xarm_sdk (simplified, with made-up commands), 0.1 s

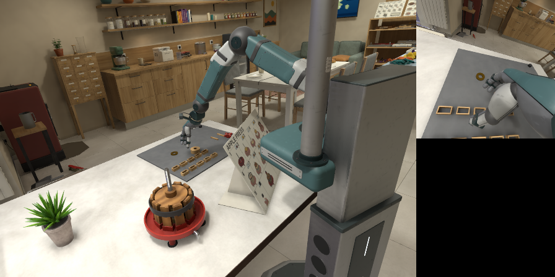R 617 298 113, -16 33 -93, 98 -8 -20, 70, tips 15 4 124, 24 89 126, 6 89 125. Base. Camera -476 643 656, 83 -36 -42, -43 -90 -9
arm.set_servo_cartesian([616.9, 298.4, 112.7, -167.9, -18.1, 81.5])
arm.set_gripper_position(620)
arm.move_thumb(15.1, 4.1, 124.5)
arm.move_index(23.7, 89.2, 125.6)
arm.move_middle(6.2, 88.9, 125.3)
base.move(0.0, 0.0, 0.0)

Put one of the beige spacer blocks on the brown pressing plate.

arm.set_servo_cartesian([660.7, 254.5, 103.8, -170.5, -22.1, 74.4])
arm.set_gripper_position(623)
arm.move_thumb(15.2, 4.2, 124.5)
arm.move_index(23.7, 88.7, 125.2)
arm.move_middle(5.6, 89.6, 125.2)
base.move(0.2, 0.0, 0.0)
